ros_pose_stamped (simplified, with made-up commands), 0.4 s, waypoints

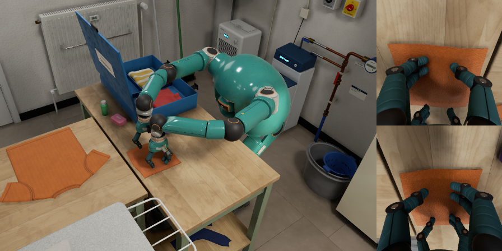R 637 40 844, 0 0 -100, -100 -1 0, 42, tips 0 -30 145, 12 29 146, -12 29 146. L 633 156 819, 0 0 -100, 100 0 0, 42, tips 0 30 146, 12 -29 147, -12 -29 147. Base. Camera 1124 1088 1925, -43 -63 -64, -84 54 4
right_pose: {position: {x: 0.6368, y: 0.0402, z: 0.8441}, orientation: {x: 0.709, y: -0.705, z: 0.000, w: 0.002}}
right_gripper: {position: 0.0418}
right_thumb: {thumb_x: 0.0000, thumb_y: -0.0301, thumb_z: 0.1451}
right_index: {index_x: 0.0115, index_y: 0.0289, index_z: 0.1464}
right_middle: {middle_x: -0.0115, middle_y: 0.0288, middle_z: 0.1462}
left_pose: {position: {x: 0.6331, y: 0.1557, z: 0.8195}, orientation: {x: 0.706, y: 0.708, z: -0.001, w: 0.001}}
left_gripper: {position: 0.0420}
left_thumb: {thumb_x: 0.0000, thumb_y: 0.0299, thumb_z: 0.1457}
left_index: {index_x: 0.0115, index_y: -0.0292, index_z: 0.1467}
left_middle: {middle_x: -0.0115, middle_y: -0.0292, middle_z: 0.1470}
base: {forward: 0.0000, left: 0.0000, turn_left: 0.000}

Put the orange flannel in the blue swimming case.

right_pose: {position: {x: 0.6373, y: 0.0398, z: 0.8255}, orientation: {x: 0.709, y: -0.705, z: 0.000, w: 0.001}}
right_thumb: {thumb_x: 0.0000, thumb_y: -0.0305, thumb_z: 0.1448}
right_index: {index_x: 0.0115, index_y: 0.0291, index_z: 0.1464}
right_middle: {middle_x: -0.0115, middle_y: 0.0286, middle_z: 0.1462}
left_pose: {position: {x: 0.6329, y: 0.1570, z: 0.8164}, orientation: {x: 0.706, y: 0.708, z: 0.000, w: 0.000}}
left_gripper: {position: 0.0422}
left_thumb: {thumb_x: 0.0000, thumb_y: 0.0294, thumb_z: 0.1457}
left_index: {index_x: 0.0115, index_y: -0.0296, index_z: 0.1464}
left_middle: {middle_x: -0.0115, middle_y: -0.0292, middle_z: 0.1460}
base: {forward: 0.0001, left: 0.0001, turn_left: 0.000}
